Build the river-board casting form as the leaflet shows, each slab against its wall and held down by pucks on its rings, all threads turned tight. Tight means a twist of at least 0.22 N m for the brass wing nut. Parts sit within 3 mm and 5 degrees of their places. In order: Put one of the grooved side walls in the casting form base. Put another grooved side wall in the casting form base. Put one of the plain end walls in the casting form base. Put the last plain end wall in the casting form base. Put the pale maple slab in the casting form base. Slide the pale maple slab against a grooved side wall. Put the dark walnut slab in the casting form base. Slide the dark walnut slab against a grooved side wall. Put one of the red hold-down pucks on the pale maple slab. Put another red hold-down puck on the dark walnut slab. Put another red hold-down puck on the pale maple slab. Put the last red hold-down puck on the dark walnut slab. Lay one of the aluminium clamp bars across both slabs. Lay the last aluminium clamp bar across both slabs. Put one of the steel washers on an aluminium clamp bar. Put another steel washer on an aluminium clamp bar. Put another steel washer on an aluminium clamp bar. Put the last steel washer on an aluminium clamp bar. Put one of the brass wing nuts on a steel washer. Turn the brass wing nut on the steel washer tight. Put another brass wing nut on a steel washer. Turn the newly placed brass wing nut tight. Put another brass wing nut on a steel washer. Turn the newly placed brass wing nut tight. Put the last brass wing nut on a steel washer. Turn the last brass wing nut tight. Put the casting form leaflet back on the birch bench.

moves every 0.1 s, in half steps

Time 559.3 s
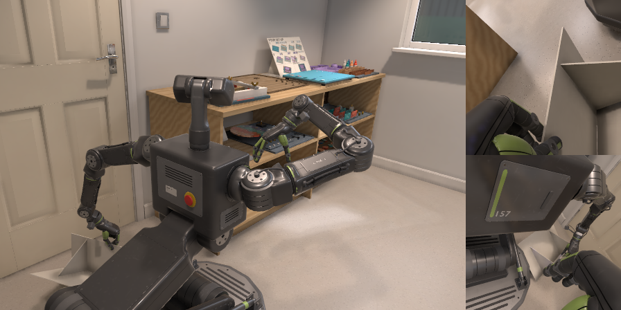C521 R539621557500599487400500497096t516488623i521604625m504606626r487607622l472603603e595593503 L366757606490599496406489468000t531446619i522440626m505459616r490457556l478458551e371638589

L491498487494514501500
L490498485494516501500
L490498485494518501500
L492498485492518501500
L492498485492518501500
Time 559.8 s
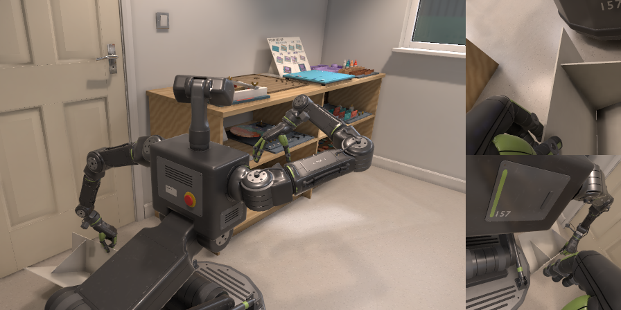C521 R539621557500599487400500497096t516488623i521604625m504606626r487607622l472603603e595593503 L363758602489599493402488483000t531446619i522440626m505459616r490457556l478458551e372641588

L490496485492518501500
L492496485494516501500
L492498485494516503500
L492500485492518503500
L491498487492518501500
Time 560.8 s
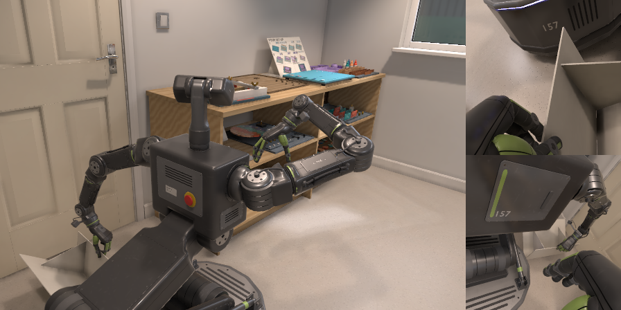C521 R539621557500599487400500497096t516488623i521604625m504606626r487607622l472603603e595593503 L358759593484598488403486518000t531446619i522440626m505459616r490457556l478458551e374645589

L496500481494516503500
L500500480493516505500
L502502480493516505500
L504502480495514506500
L506502479495514508500
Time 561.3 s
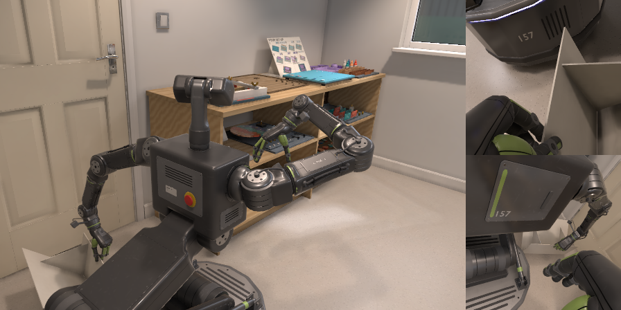C521 R539621557500599487400500497096t516488623i521604625m504606626r487607622l472603603e595593503 L357760588479597487407484533000t531446619i522440626m505459616r490457556l478458551e374644590

L511502475495514508500
L513504475495514508500
L513504475495514508500
L513504477497514510500
L513504475497514510500
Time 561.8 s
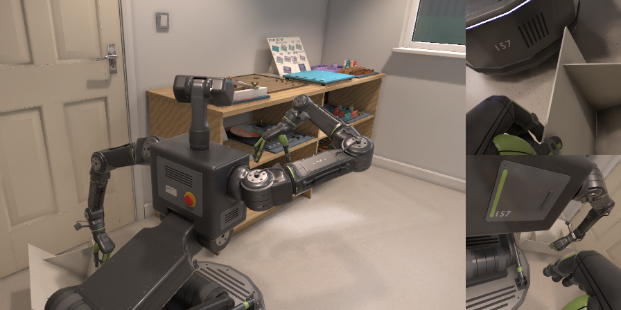C521 R539621557500599487400500497096t516488623i521604625m504606626r487607622l472603603e595593503 L360762581471595487413479546000t531446619i522440626m505459616r490457556l478458551e375642592

L513504473495514508500
L513506473495514508500
L513506475495514510500
L513504475495514510500
L513504473497514508500
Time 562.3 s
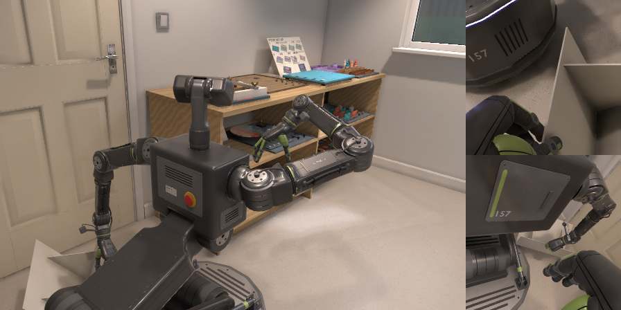C521 R539621557500599487400500497096t516488623i521604625m504606626r487607622l472603603e595593503 L363765574463592489422476558000t531446619i522440626m505459616r490457556l478458551e376643594

L513504473497514508500
L515506475495514510500
L513506473495514510500
L513504473495514508500
L511504475497514510500
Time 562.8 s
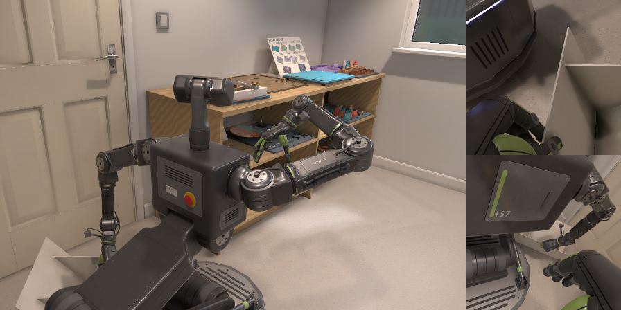C521 R539621557500599487400500497096t516488623i521604625m504606626r487607622l472603603e595593503 L366767567456590492432473568000t531446619i522440626m505459616r490457556l478458551e378645595

L510504479497512510500
L508502485497510506500
L505500490498506504500
L503498494500502504500
hold
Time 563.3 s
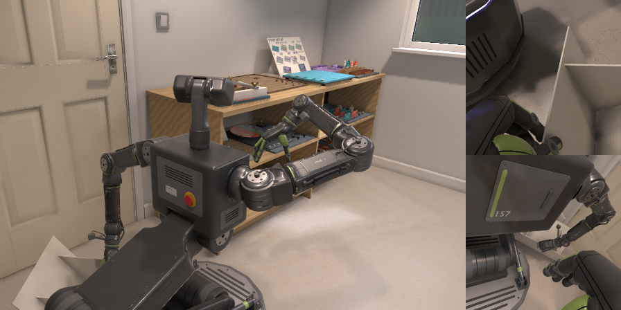C521 R539621557500599487400500497096t516488623i521604625m504606626r487607622l472603603e595593503 L368769563452588494439471574000t531446619i522440626m505459616r490457556l478458551e381647597

hold
Lt489474482
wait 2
L498496500
L496496500
hold
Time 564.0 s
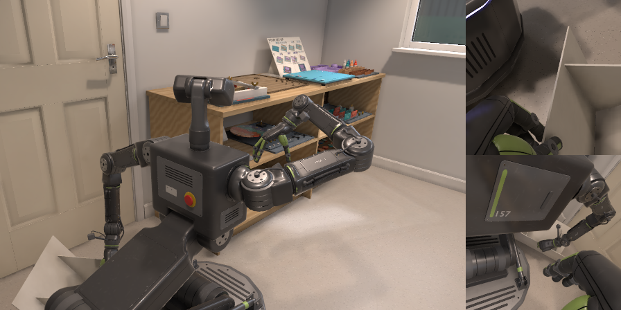C521 R539621557500599487400500497096t516488623i521604625m504606626r487607622l472603603e595593503 L368768563452588494439471574000t531447619i522440626m505459616r490457556l478458551e381647597

hold
L500498500
hold
hold
hold
hold
hold
Lt488473482
hold
hold
hold
hold
hold
hold
hold
hold
hold
hold
hold
hold
hold
Lt487473482
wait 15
Lt486473481m500501500
